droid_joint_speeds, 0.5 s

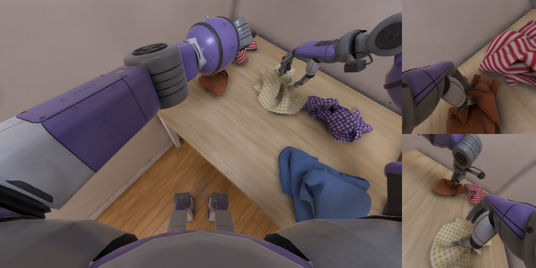R joints 45 65 -20 111 74 -64 -8, 479 -291 931, 0 0 -100, 82 57 0, 45, tips 15 17 125, 21 76 125, 4 77 125, -12 77 122. L joints 91 -17 -80 28 27 -79 96, 631 -46 826, 0 0 -100, -73 -68 0, 3, tips 14 -33 125, 22 -50 126, 2 -51 126, -12 -47 122. Torso joints 441. Base. Head 0 69. Camera 138 0 1299, 36 0 -93, 0 -100 0

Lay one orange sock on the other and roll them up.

[0.00, 0.00, 0.00, 0.00, 0.00, 0.00, 0.00, 0.54, 0.000, 0.000, 0.000, 0.000, 0.000, 0.000, 0.000, 0.000, 0.000, 0.000, 0.000, 0.000, 0.00, 0.00, 0.00, 0.00, 0.00, 0.00, 0.00, 0.54, -0.007, 0.101, 0.026, 0.004, -0.098, 0.020, 0.000, -0.068, 0.010, -0.003, -0.068, 0.002, 0.000, 0.000, 0.000, 0.000, 0.00, 0.00]
